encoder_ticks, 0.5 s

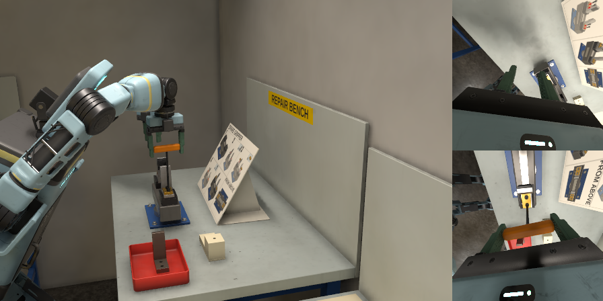R joints 167 -7 -115 64 -36 89 131, 479 70 1133, 0 0 -100, 95 31 0, 89. L joints 151 70 -88 109 -68 115 -81, 410 381 1101, 0 0 -100, 82 -58 0, 46. Torso joints 363. Base. Camera 568 -1381 1546, 7 96 -28, 100 -8 -2
3945,1969,735,2774,1642,3060,3536,89,3770,2840,1043,3289,1271,3354,1131,46,363,0,0,2048

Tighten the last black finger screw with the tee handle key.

3909,1987,805,2765,1580,3093,3443,79,3769,2840,1042,3290,1270,3353,1131,46,364,0,0,2048
